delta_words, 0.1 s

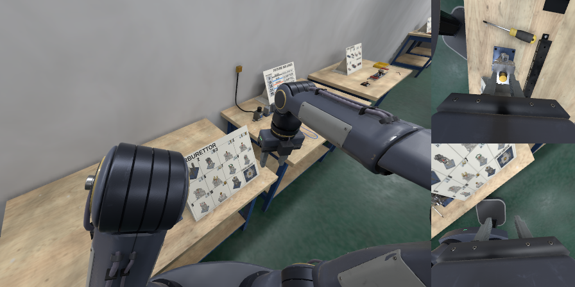R 179 405 341, 0 100 0, 99 0 12, 50. L -224 589 310, 0 100 0, -64 0 76, 27. Base. Camera 772, 0 69 73, 100 0 0

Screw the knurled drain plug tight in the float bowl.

L near 1 tipaway 0 close 5 B500500500
